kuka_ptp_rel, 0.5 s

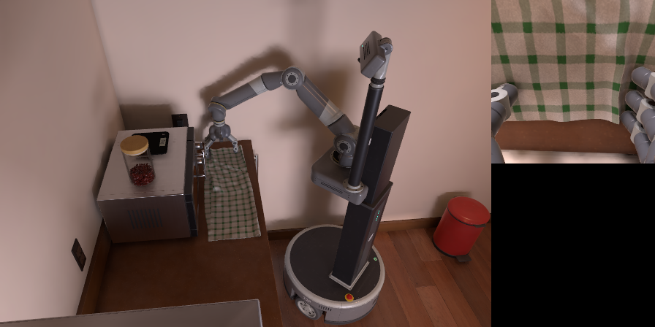R joints -5 47 28 79 -43 70 -27, 658 248 938, 0 0 -100, 71 71 0, 130, tips 0 -78 176, 30 75 178, 0 75 178, -30 75 178. Torso joints 755. Camera -479 1373 2166, 50 -58 -64, -77 -64 -1

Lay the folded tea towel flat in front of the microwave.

PTP_REL {A1 0.26, A2 -0.38, A3 0.05, A4 0.84, A5 0.17, A6 -0.53, A7 0.23}
GRIP(140.2)
SET_thumb({thumb_x 0.0, thumb_y -3.0, thumb_z -1.1})
SET_index({index_x 0.0, index_y 3.4, index_z 0.1})
SET_middle({middle_x 0.0, middle_y 4.4, middle_z -1.0})
SET_ring({ring_x 0.0, ring_y 3.6, ring_z -0.1})
